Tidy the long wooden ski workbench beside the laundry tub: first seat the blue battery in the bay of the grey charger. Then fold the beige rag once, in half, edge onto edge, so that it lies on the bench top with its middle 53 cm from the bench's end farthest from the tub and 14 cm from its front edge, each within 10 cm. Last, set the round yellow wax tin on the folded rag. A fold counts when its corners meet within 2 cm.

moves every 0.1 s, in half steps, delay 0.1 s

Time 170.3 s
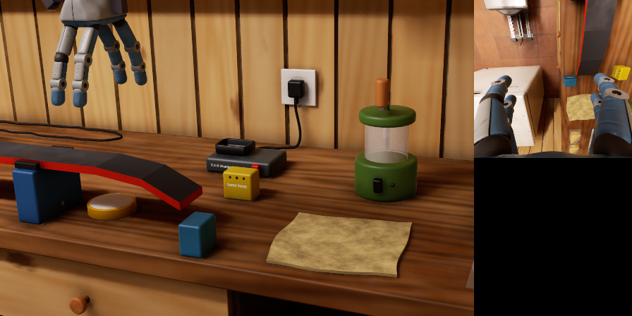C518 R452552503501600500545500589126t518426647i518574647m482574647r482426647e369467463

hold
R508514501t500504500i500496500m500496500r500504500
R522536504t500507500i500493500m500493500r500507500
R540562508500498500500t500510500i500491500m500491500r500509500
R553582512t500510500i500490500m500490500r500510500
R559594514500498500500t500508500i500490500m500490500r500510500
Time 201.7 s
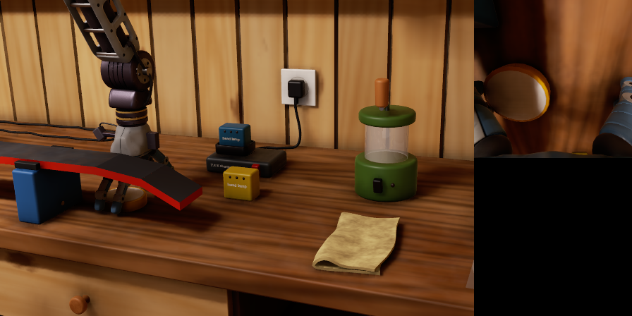C518 R452622580500600499543501590126t518399627i518602629m482602628r482397628e422486530

R523500545
R520496542
R514476530r500502501
R504456509r500501501
R493438483
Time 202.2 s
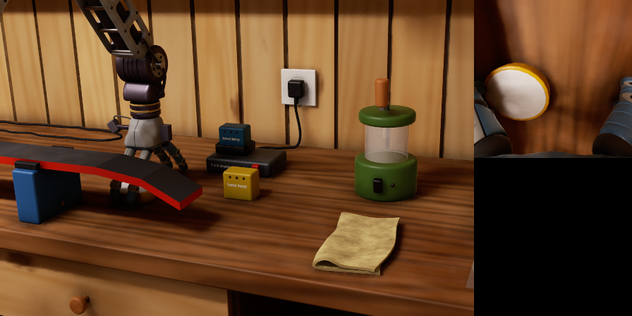C518 R456618589500600499543501590126t518399627i518602629m482602628r482399629e423488532

R483436463r500499499
R481446460
R485462469
R493480483
hold
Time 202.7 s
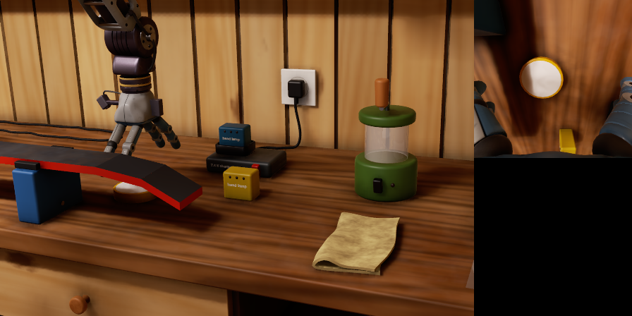C518 R453606581500600500543500590126t518400628i518602629m482602628r482399629e417478522

Rt500499499
hold
hold
Rt500503503i500496503m500496503r500503503
Rt500511510i500487510m500487510r500512509
Rt500520516i500478515m500478515r500521515
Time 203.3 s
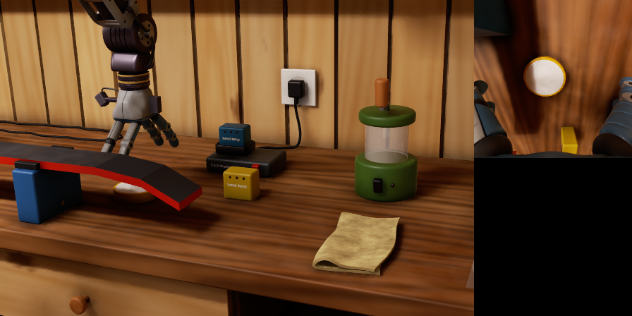C518 R453606581500600499543500590126t518407634i518595635m482595634r482405635e418478523

Rt500522514i500477514m500476514r500523514
Rt500515509i500483509m500483509r500517509
hold
Rm500497502
hold
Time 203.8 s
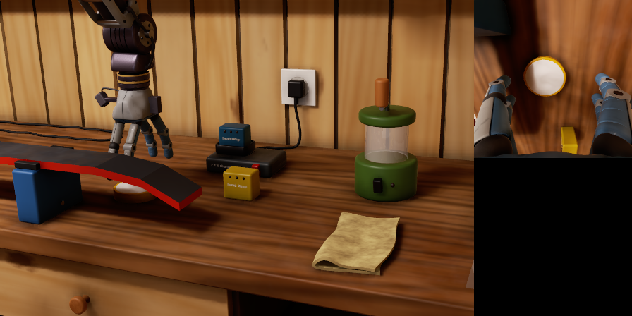C518 R453606581500600500543500590126t518426647i518575646m482575646r482425646e418478523

R499504498t500502500i500497501m500497501r500503501
R497518495t500505500i500494500m500493500r500506500
R494536492t500508500i500491500m500490500r500509500
R493544487t500510500i500490500m500490500r500510500
R492540486t500510500i500496500m500496500r500505500
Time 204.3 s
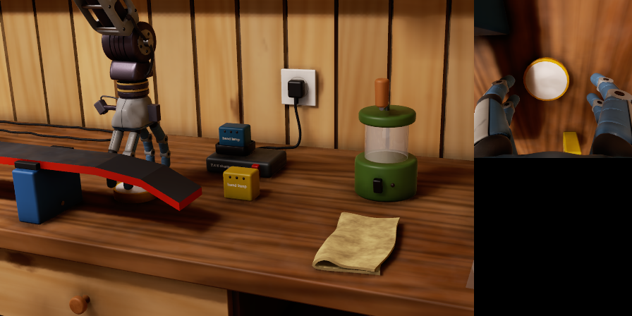C518 R452612579500600499543500590114t518435647i518565647m482564647r482435647e419480525

R493534483i500495500m500496500r500505500
R493528487t500499500i500496500m500496500r500504500
R497518492t500498500
Rt500501500
R500500500t500505501i500491501m500491501r500510501
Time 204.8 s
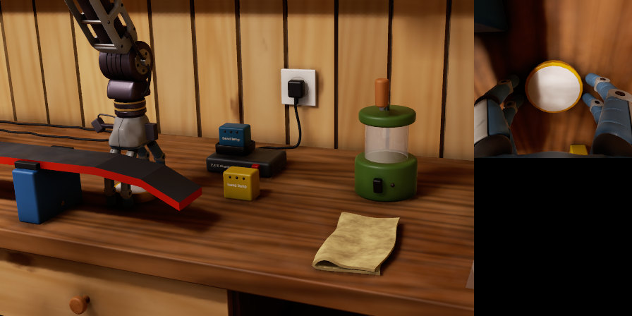C518 R450618577500600500543500590103t518440647i518559647m482559647r482441647e420482526

Rt500500499i500499500m500500499r500501500
Rt500502500i500499500m500500499r500500499
Rt500504499i500498499m500499499r500501499
Rt500509500i500494500m500494500r500506500
Rt500510499i500491499m500490500r500509500
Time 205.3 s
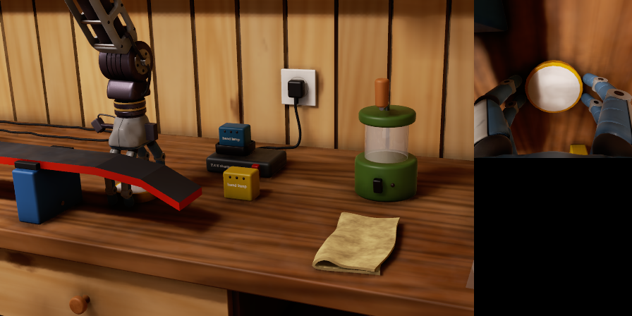C518 R450618577500600500543500590091t518446647i518554647m482554646r482446646e420482526

Rt500510500i500490500m500489500r500511500
Rt500507500i500501500m500489500r500511500
Rt500493500i500502500m500495500r500505500
Rt500502501i500486500m500488500r500510500
Rt500515499i500469496m500471496r500528496
Rt500529496i500455489m500457489r500543489
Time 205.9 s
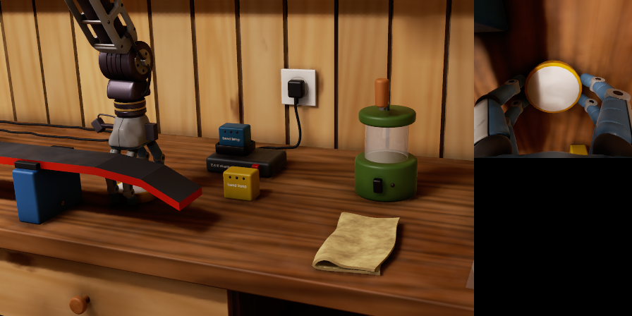C518 R450618577500600500543500590080t518451647i518547647m482545646r482454647e420482526

R501496502t500529495i500456488m500457488r500546487
R504478509i500457489
R510454520
R517430530t499527496
R527416530r500545488
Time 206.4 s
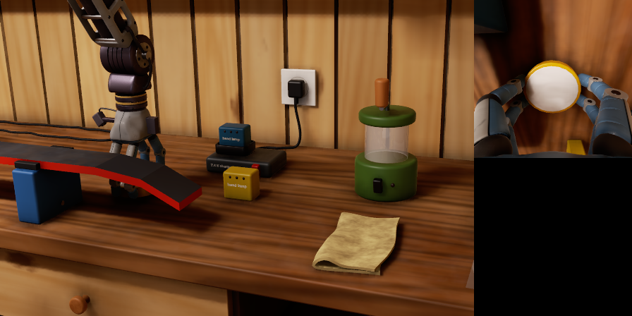C518 R452612579500600500543500590077t519453647i518545646m482543646r482455646e418479524

R544418513
R563430489
R576456462
R582480443
R584496432
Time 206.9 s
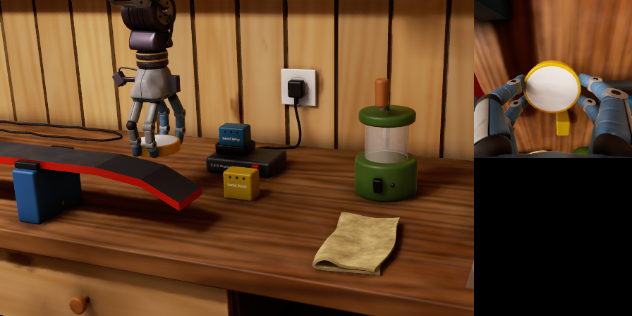C518 R466595577500600500543500590077t519453647i518545646m482543646r482455646e422476516

R585498429
R584498428
R584500428502500499500
R584500428
R584500428
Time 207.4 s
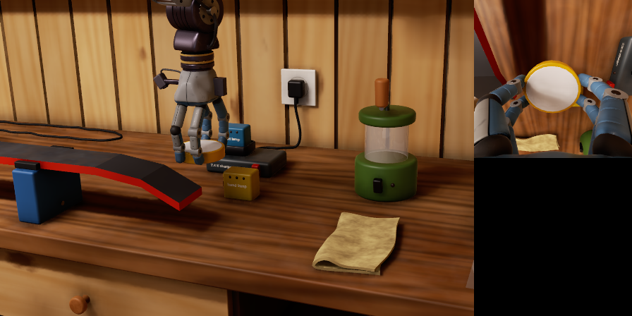C518 R490595557500600501543499590077t519453647i518545646m482543646r482455646e432477507

R584500428
R584498428
R582498429
R582500429
R584500428
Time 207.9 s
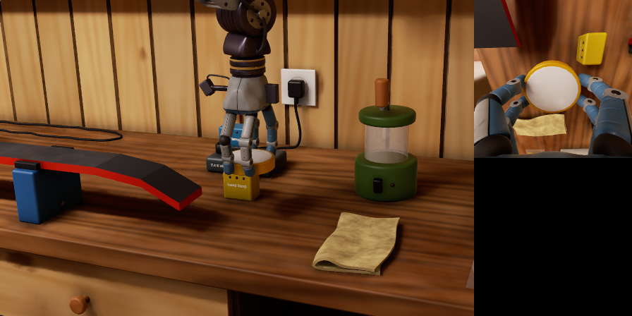C518 R510595540500600501543499590077t519453647i518545646m482543646r482455646e443480500

R584502428
R583506431
R581512435
R579520439
R575526444
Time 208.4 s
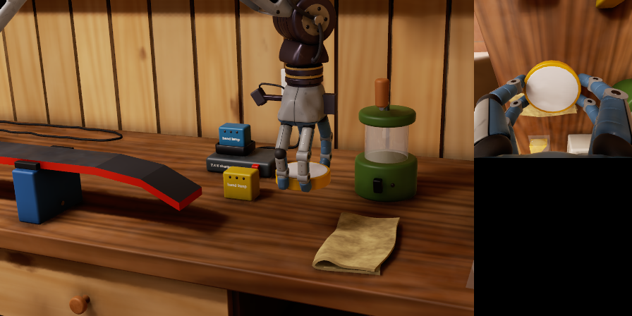C518 R531597522500600500543500590077t519453647i518545646m482543646r482455646e456488493

R567530449
R559532458
R542526470
R528518480
R515508490
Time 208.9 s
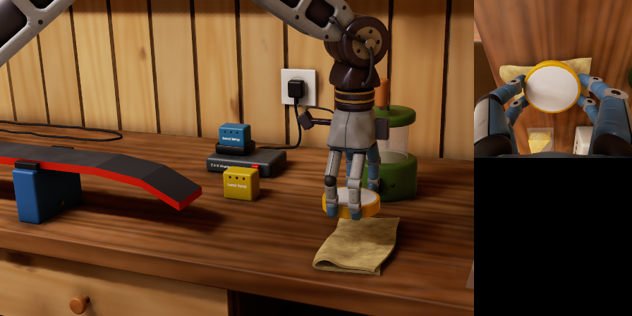C518 R546604511500600500543500590077t519453647i518545646m482543646r482455646e466498489

R508506494
R503502498
hold
hold
hold
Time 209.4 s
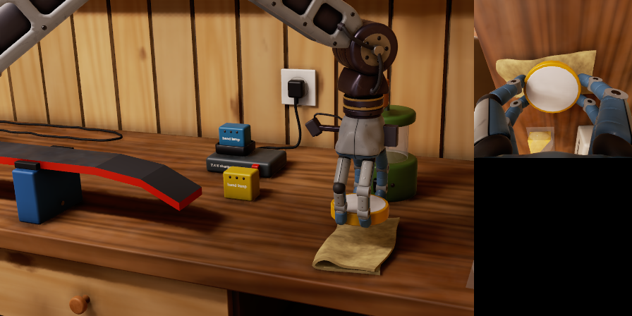C518 R548605510500600500543500590077t519453647i518545646m482543646r482455646e467499489

R504514499
R507532500
R507542500
R504536499
R504530499
R502522499
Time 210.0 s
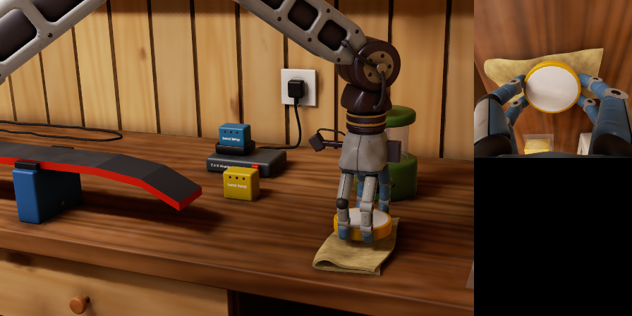C518 R549613510500600500543500590077t519453647i518545646m482543646r482455646e470504489

R500510500
Rt500532494i500453487m500454486r500548486
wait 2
R500502500t499528496i500457490m500458489r500544489
Rt499512500i500478499m500480499r500522499
Rt499493501i500505502m500507502r500495502
Rt499486500i500514500m500516500r500485500
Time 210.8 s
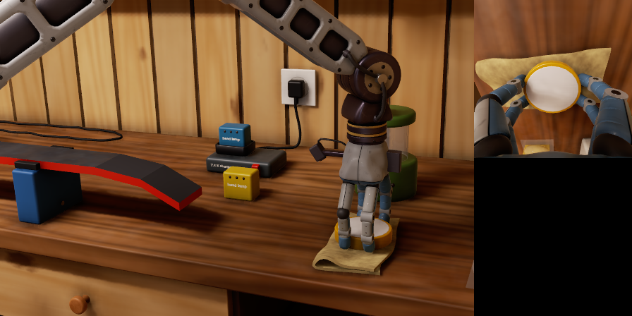C518 R549615510500600500543500590078t519452647i518546647m482544647r482454647e471504489

Rt499485499i500516499m500518499r500484499
Rt500492499i500515498m500517498r500485498
Rt500499500i500510498m500512498r500490498
Ri500501499m500503499r500498499
Ri500497500m500497500r500502500
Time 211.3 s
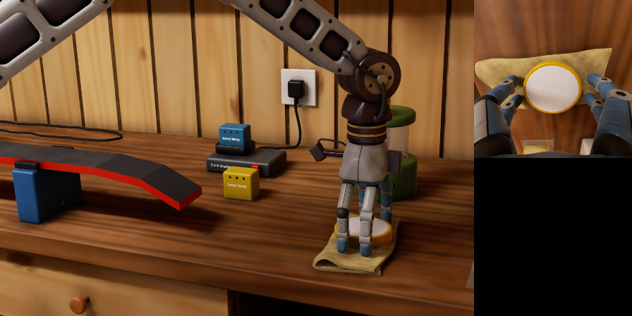C518 R549616510500600500543500590109t518439647i518564646m482565646r482436646e471504489

Rt500501500i500496501m500495501r500504501
R500486500
R500462500i500497501m500497501r500503501
R500432500t500504500i500491501m500492501r500509501
R500410500t500509501i500484501m500485501r500516501
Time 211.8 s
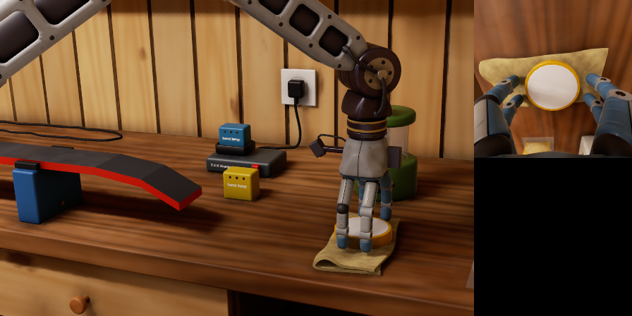C518 R549610510500600500543500590103t518440647i518559647m482560647r482440647e468501489

R500400500t500499500i500502500m500501500r500498500
R501400502
R501412502m500509499
R500434500i500504499m500504499
R500460500
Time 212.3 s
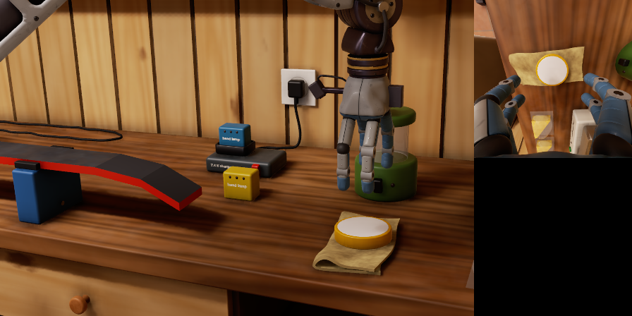C518 R549585510501600500543500590103t518440647i518559647m482559647r482441647e462493487

hold
R500496500
hold
hold
hold
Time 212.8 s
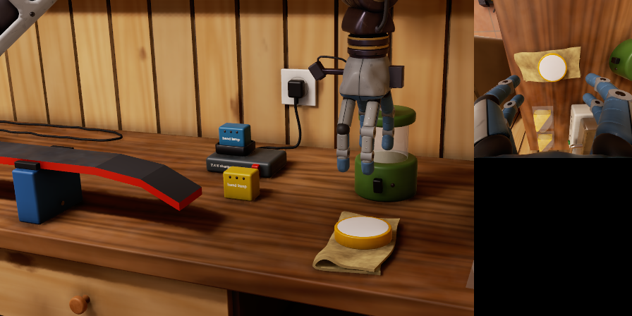C518 R549583510500600500543500590104t518440647i518560647m482560647r482440647e462492487

hold
hold
hold
hold
hold
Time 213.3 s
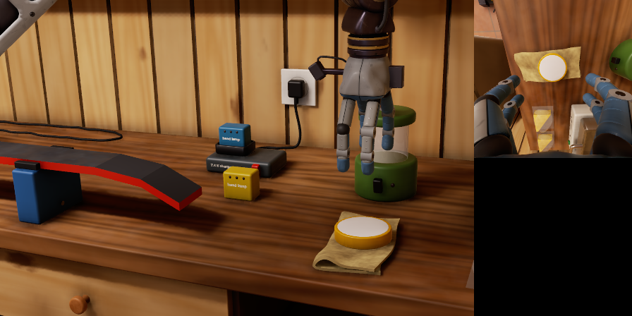C518 R549583510500600500543500590104t518440647i518560647m482560647r482440647e462492487

hold
hold
hold
hold
hold
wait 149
done
